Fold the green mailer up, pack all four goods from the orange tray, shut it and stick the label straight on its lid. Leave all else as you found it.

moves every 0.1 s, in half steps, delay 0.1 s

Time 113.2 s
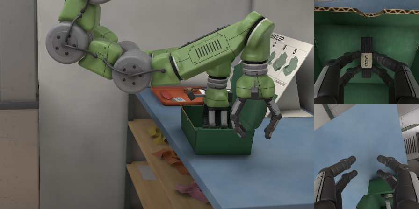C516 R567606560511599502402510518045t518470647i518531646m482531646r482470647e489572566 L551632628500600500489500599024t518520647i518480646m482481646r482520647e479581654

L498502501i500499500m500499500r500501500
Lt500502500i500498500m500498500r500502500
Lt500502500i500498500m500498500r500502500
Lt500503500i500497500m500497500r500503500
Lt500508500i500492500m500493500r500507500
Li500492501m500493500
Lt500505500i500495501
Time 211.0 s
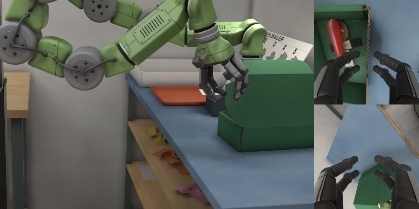C516 R550584565542591505424532556035t518474646i518525647m482525646r482474647e460571563 L581624649502599488475512596030t519523647i518477647m482477647r482523647e502553659

L496498501
hold
Lt500497500i500503500m500503500r500496500
Lt500495500i500505500m500505500r500494500
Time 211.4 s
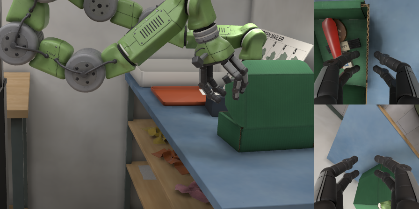C516 R550584566542591505424532556035t518474646i518525647m482525646r482474647e461572563 L581624649503599488475512596030t519523647i518477647m482477647r482523647e502553659

hold
Lt500495500i500505500m500505500r500494500
Lt500495500i500505500m500505500r500494500
Lt500495500i500505500m500505500r500494500
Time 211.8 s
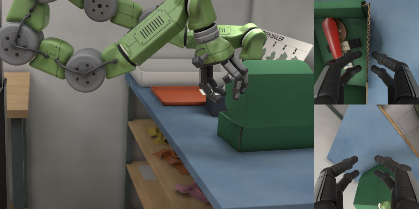C516 R550584565542591505424532556035t518474646i518525647m482525646r482474647e461572563 L581624649503599488475512596018t519517647i518483647m482482647r482517647e502553659

Lt500495500i500505500m500505500r500494500
Lt500495500i500505500m500505500r500494500
Lt500495500i500505500m500505500r500494500
Lt500495500i500505500m500505500r500496499
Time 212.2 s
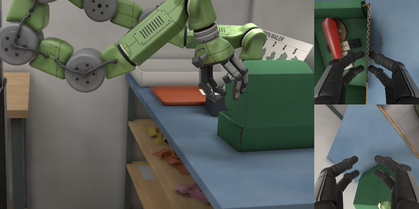C516 R550584565542591505424532556035t518474646i518525647m482525646r482474647e461572563 L581624649503599488475512596007t519511647i518488647m482488647r482511647e502553659

Lt500495500i500505500m500505500r500499499
R498498501 Lt500495500i500505500m500505500
L494498500t500495497i500508496m500508496r500491496
L489498497500494500500t500482490i500525486m500524486r500473486
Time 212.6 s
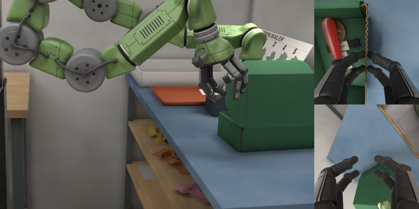C516 R550584566542591505424532556035t518474646i518525647m482525646r482474647e461572563 L581624649503599488475512596000t519508648i518492647m482492647r482509647e502553659

L482500495500490500500t500472481i500538471m500538472r500460472
L472498492500486500500t500469479i500541467m500541468r500458468
L465498490500482500500
L460498487500476500500t500471480r500460469
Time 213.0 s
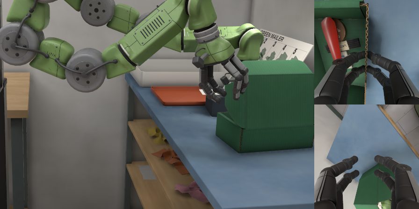C516 R550584566542591505424532556035t518474646i518525647m482525646r482474647e461572563 L577624648504599489468512594000t519505646i518493646m482493646r482505645e496562658

L455498485498474501500
L452498481498472501500
L452498480501470502500
L453498477501468502500
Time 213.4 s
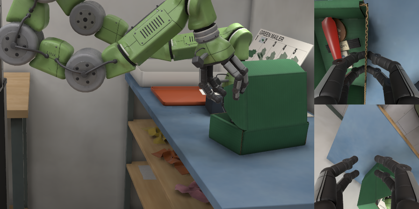C516 R550584566542591505424532556035t518474646i518525647m482525646r482474647e461572563 L569624644507599489450513586000t519505645i518493646m482493646r482505645e487572656

L455498478498468501500
L455500476498470501500
L457500476501470502500
L459500475501470502500
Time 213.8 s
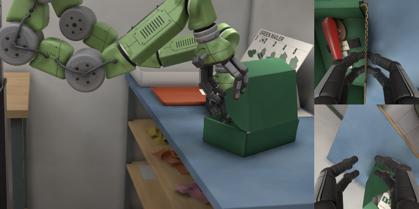C516 R550584565542591505424532556035t518474646i518525647m482525646r482474647e461572563 L560624640509599491432513573000t519505645i518493646m482493646r482505645e478579654

L459498475499468503500
L461498477498468501500
L461500475500470500500
L463500474500470500500
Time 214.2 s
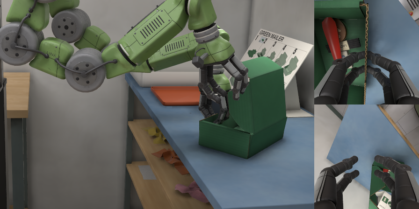C516 R550584565542591505424532556035t518474646i518525647m482525646r482474647e461572563 L552624635511599493418513555000t519505645i518493646m482493646r482505645e471583652

L464498473501470502500
L466498473499468503500
L466498473498468501500
L467500475500470500500
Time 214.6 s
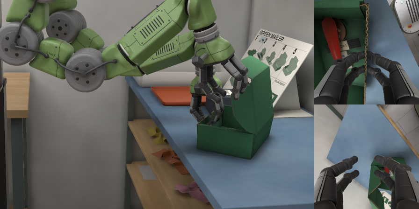C516 R550584565542591505424532556035t518474646i518525647m482525646r482474647e461572563 L545624629511599496407512536000t519505645i518493646m482493646r482505645e466586650

L469498474500470500500
L471498474498470501500
L473498475498470501500
L473500475500468500500
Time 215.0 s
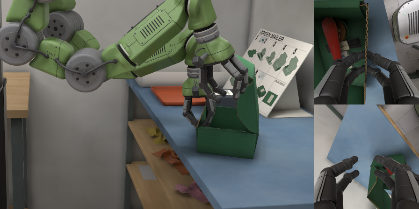C516 R550584565542591505424532556035t518474646i518525647m482525646r482474647e461572563 L539624623512599498402513515000t519505645i518493646m482493646r482505645e462588648

L476500476500470500500
L479498479498474501500
L483498485498480501500
L488498489500484500500
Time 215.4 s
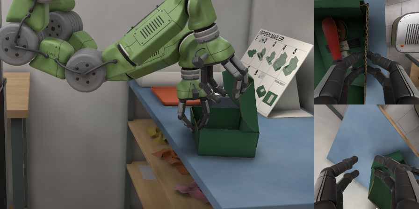C516 R550584565542591505424532556035t518474646i518525647m482525646r482474647e461572563 L535624618512599501401512495000t519505645i518493646m482493646r482505645e460589646

L491498492500488500500
L494496495
Lm500541467r500461470
hold
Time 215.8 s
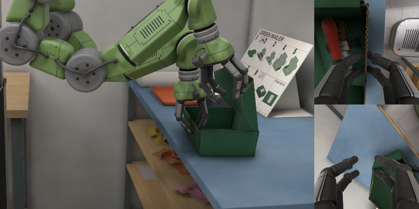C516 R550584565542591505424532556035t518474646i518525647m482525646r482474647e461572563 L534624617512599502401512488000t519505645i518493646m482493646r482505645e460589646

hold
Lt500484492i500524487m500524487r500478488
Lt500499500i500501500m500501500r500499500
Lt500501500i500499500m500499500r500501500
Lt500501500i500499500m500499500r500501500
Lt500501499i500499499m500499499r500501499
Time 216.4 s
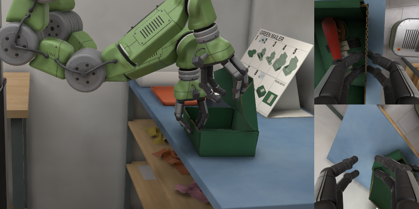C516 R550584565542591505424532556035t518474646i518525647m482525646r482474647e461572563 L534624617512599502401512488001t519508647i518491647m482491647r482508646e460589646

Lt500502499i500498499m500498499r500502499
Lt500509499i500491499m500491499r500509499
Lt500516500i500486500m500486500r500517500
Lt500515501i500486501m500486501r500516501
hold
